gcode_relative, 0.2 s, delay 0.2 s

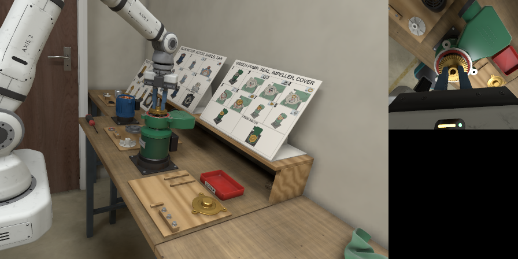R 544 149 1016, -1 -1 -100, 78 -62 0, 21. Camera 137 -709 1292, 52 78 -35, 85 -51 14

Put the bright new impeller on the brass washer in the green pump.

G91 G1 X0.0 Y-0.2 Z-4.6 A0.0 B0.0 C0.0 S10.4
